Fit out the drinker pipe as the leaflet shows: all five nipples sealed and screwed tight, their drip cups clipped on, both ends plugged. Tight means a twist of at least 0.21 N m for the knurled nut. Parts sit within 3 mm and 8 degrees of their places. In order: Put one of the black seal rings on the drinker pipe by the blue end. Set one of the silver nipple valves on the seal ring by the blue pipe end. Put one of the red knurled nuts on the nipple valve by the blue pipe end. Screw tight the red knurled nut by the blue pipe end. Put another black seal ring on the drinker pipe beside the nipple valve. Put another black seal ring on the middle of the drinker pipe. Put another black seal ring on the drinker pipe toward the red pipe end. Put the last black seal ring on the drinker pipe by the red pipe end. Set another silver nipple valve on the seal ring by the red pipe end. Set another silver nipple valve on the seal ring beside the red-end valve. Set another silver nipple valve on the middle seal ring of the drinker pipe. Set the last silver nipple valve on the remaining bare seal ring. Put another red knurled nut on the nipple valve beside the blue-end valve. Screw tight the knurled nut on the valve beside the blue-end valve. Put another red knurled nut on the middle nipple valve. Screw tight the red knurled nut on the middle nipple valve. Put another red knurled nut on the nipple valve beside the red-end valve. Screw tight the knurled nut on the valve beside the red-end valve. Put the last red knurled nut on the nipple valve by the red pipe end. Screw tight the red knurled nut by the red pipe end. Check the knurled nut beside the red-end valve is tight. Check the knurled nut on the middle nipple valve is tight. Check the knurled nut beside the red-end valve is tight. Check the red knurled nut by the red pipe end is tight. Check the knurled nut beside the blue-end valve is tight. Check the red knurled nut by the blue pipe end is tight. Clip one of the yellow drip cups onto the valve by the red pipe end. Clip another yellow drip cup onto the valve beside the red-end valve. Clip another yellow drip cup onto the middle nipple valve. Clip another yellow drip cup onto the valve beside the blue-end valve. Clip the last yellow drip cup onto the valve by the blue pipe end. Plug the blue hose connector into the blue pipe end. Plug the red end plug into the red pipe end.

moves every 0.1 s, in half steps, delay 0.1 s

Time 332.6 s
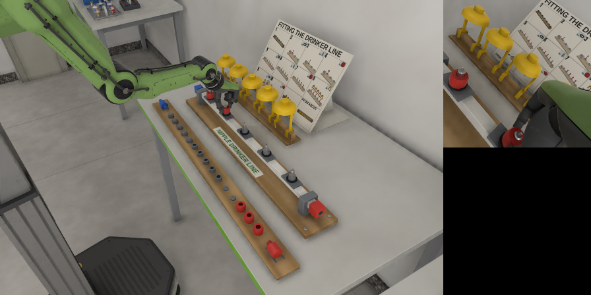C539 R497671512497600502571501571013t515527624i515565625m506545563r490543555e431604443

R501500496514528512500t502511497
R501500496516528510500i502488497
R501500496516526510500
R501500496516526510500
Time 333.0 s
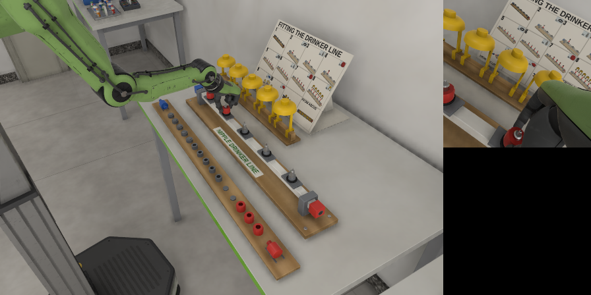C539 R496671511490598515583500555013t515528624i515565625m506545563r490543555e431605441

R501500496518526509500t501507499i501491498
R501500496518526509500t501505499i501492498
R501500496519526509500t501507498i501491497
R500502494519526509500t501508498i501489497
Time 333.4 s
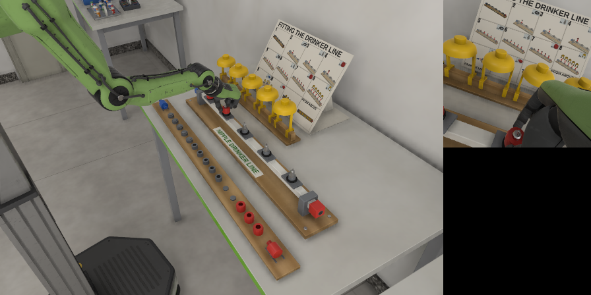C539 R496671512488595528592500539013t515527624i515565625m506545563r490543555e429606439

R500502494521524506500t501510498i501488497
R500502494520522504500t501511497i502487496
R498502494518518505500
R499502496511512503500
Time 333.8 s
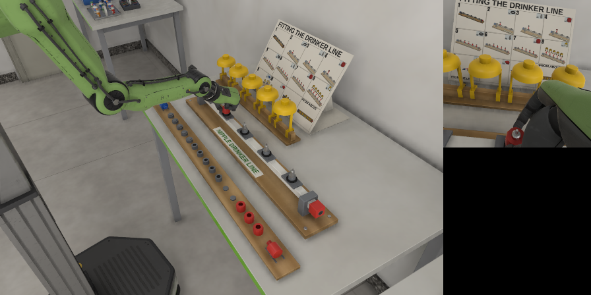C539 R497671511490589544597500523012t516528624i515565625m506545563r490543555e427607436

R499500496505506503500
R499500498
R499500498500500500500
hold
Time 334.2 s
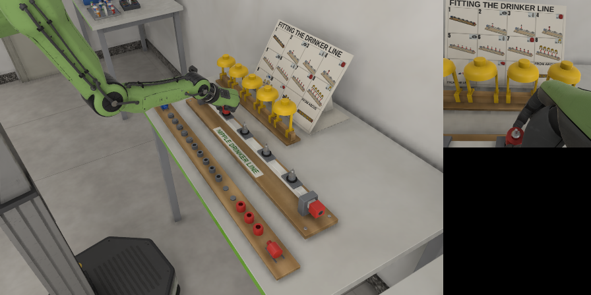C539 R497671511490587548598501519012t516528624i516565625m506545563r490543555e426608435

hold
Rt500506499i500494499
Rt499500500i500499500
Rt500499500i500501500
Rt500497500i500502500
Ri500502500
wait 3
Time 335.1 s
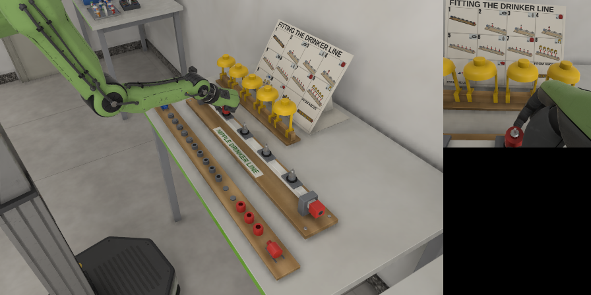C539 R496671511490588547598501519017t515524624i515568625m506545563r490543555e426608435

R501500502496496499500
R501498504489488497500
R502498506482480495500
R500498506479476494500t500499500i500501500m500499505r500498505
R499500504479474492500i500502500m500500506r500497506
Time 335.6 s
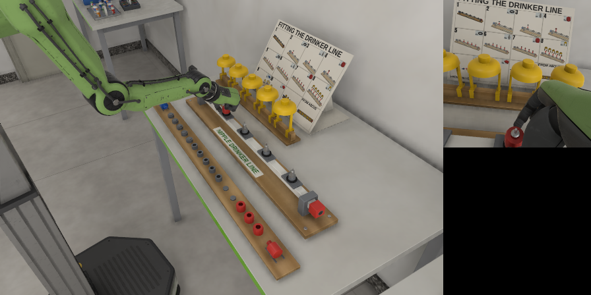C539 R497671511489591540596500526017t515524624i515568625m506545563r490543555e427607437

R499500503479472492500m500500506r500498506
R499498504479472492500m500500502r500500505
R499498504481472491500m500500502r500500504
R499498504482472489500m500500502r500500503
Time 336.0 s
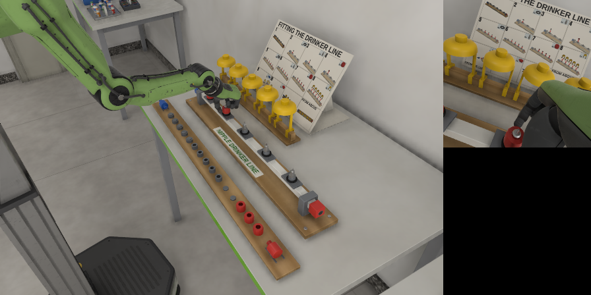C539 R497671511488596524590500544019t515524624i515570625m506545569r490540563e430606440

R499500504484472488500
R497500503484472488500m500500502
R497500503484470488500m500500502
R499500503486470488500
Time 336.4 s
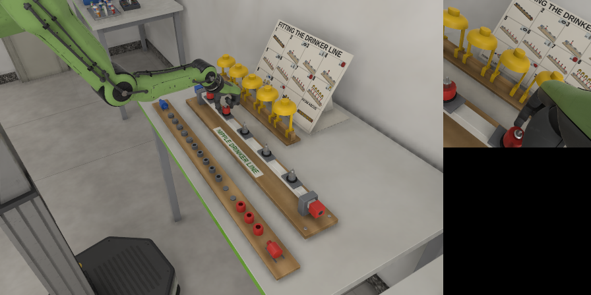C539 R496672511492599510579500561019t515524624i515570625m506544571r490540566e431605442

R497500505485472486500m500500502
R497500503487472485500
R497500503487472485500m500499501
R494500502489472485500
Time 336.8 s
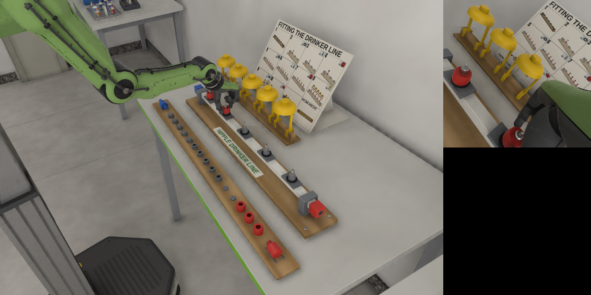C539 R497671512501600499564500577019t515523624i515570625m507544574r490540566e431604444

R494500502488472483500
R494502500488472483500
R496502501490472482500
R496502501492472480500
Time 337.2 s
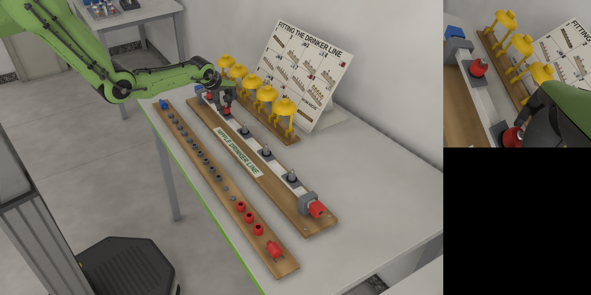C539 R496672511514599492548500588018t515523624i515570625m507543574r490540566e430604444

R496500501492474480500
R496502499493474477500
R496502499493474477500
R496504499493476477500
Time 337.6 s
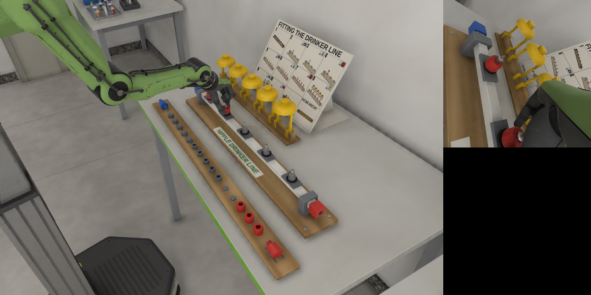C539 R496672512530595490530500595018t515523624i515570625m507543574r490540566e427605443

R496502499495480478500
R497502499497486484500
hold
R500500500
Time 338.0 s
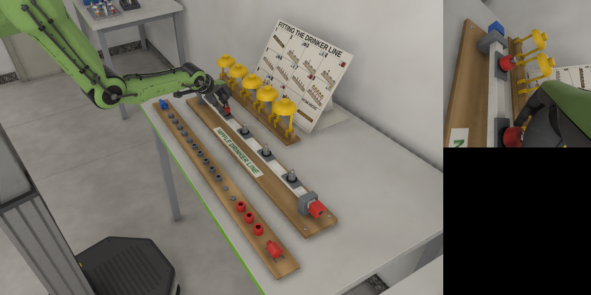C539 R496672511545589492516501599018t515523624i515570625m507543574r490540566e424606442

hold
hold
Rt500504500i500495500
hold
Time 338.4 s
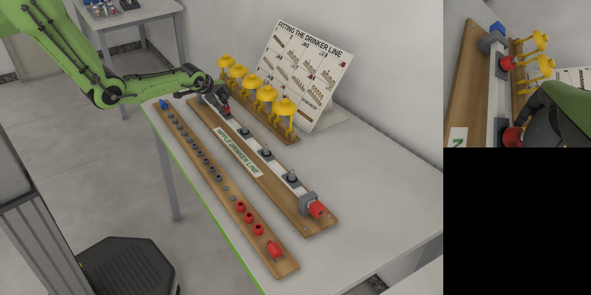C539 R496672511546589492515501599018t515524624i515570625m507543574r490540566e424606442

Ri500495500
Rt500503500i500495500
Ri499500500
Ri500496499
Rt500507498i501491497m500500498r500500498
Rt500512497i502485496m500500497r500500497
R502500499501504504500t501513497m500500497r500500497
R502498499503510510500i502485496m500500497r500500497
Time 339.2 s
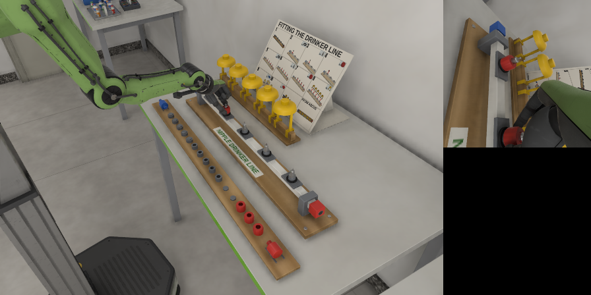C539 R496672511546589492516501599011t515528624i515565625m507543572r490540564e424606442

R502498499503516518500m500500497r500500497
R504498501505520522500t501513496m500500497r500500497
R504498501505522524500m500500497r500501497
R504498499506524521500
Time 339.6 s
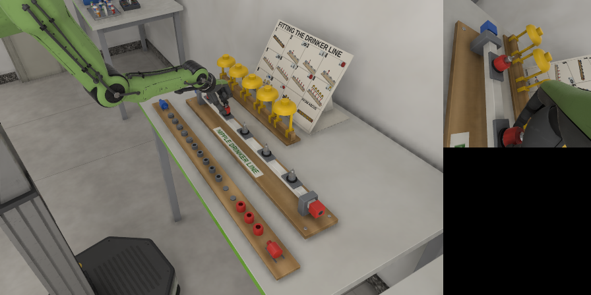C539 R496672512535593491525500597011t515528624i515564625m507544569r490540560e426605443

R504498499508526520500m500500497r500501498
R504498499508526520500
R504498499508526519500m500500497r500501498
R504498499510526518500
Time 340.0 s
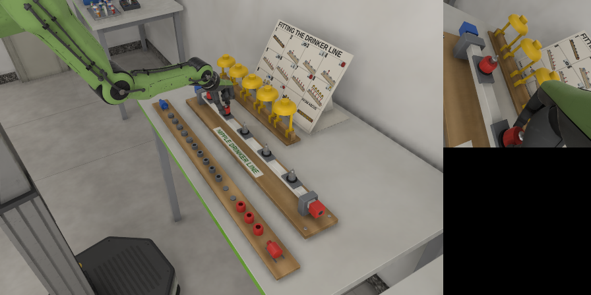C539 R496672512519598491542500591011t514528624i515564625m507544565r490541557e429604444

R504498499509526516500
R503498497509526516500m500501499r500501499
R503498497511528515500
R503500497513528515500
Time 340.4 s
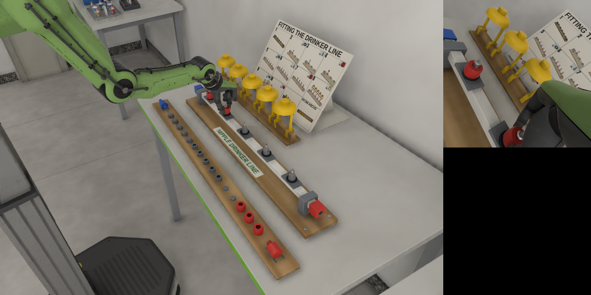C539 R496672512506600495558500582011t514528624i515564625m507544563r490543556e431604444

R501500497512528513500
R501500497512526513500
R501500497512526513500
R501500496514528512500
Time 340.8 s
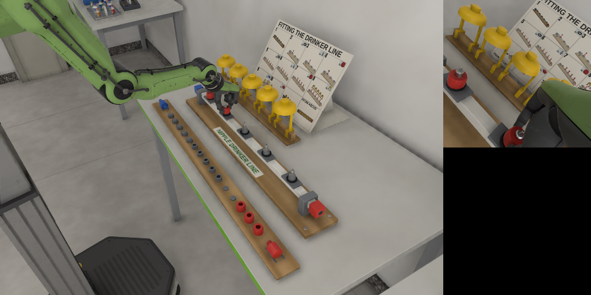C539 R497672512496600504573500569011t514528624i515564625m507545563r490543555e431604443

R501500496516528512500
R501500496516526510500t504513497
R501500496516526510500
R501500496518526509500
